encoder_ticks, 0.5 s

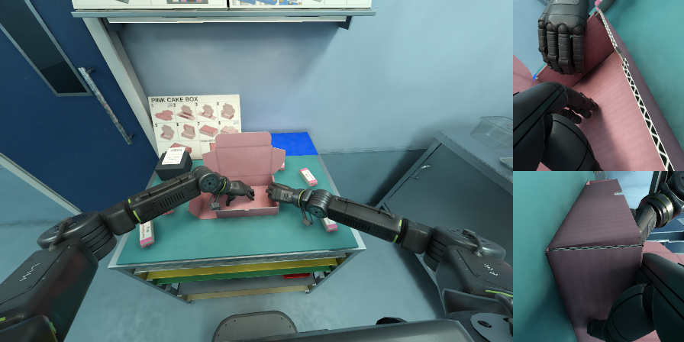R joints 39 51 -70 103 49 -8 -41, 530 -110 897, 72 16 -68, 6 96 28, 4, tips 6 28 103, 17 43 103, 3 47 104, -11 50 104, -25 54 93. L joints 57 31 -76 89 75 -48 -29, 515 22 885, 10 -1 -100, -22 97 -3, 81, tips 12 11 102, 18 -89 104, 3 -89 106, -11 -90 102, -23 -87 86. Torso joints 780. Base. Head -5 46. Camera 125 -7 1452, 69 -6 -72, -9 -100 0
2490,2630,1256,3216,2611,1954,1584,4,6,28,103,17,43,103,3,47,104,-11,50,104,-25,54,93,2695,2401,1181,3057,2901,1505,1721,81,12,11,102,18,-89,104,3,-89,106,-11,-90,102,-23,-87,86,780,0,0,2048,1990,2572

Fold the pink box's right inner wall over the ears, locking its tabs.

2492,2621,1232,3187,2609,1996,1572,5,6,28,103,17,43,103,3,47,104,-11,49,104,-25,54,94,2689,2394,1176,3039,2905,1507,1710,73,17,7,103,18,-89,104,5,-80,107,-11,-89,102,-23,-88,86,779,0,0,2048,1988,2571
